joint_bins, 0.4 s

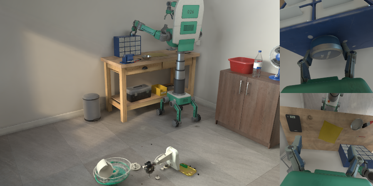R joints 160 1 52 69 -17 -99 47, 400 -36 1428, 0 0 -100, 0 100 0, 116. L joints 115 33 66 57 -84 -64 32, 764 385 1198, 54 7 -84, -13 99 0, 79. Torso joints 380. Base. Camera -2743 2031 1594, 84 -43 -33, -45 -89 0

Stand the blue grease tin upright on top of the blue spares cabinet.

128 128 128 128 128 128 128 167 128 128 128 128 128 128 128 233 128 128 128 128
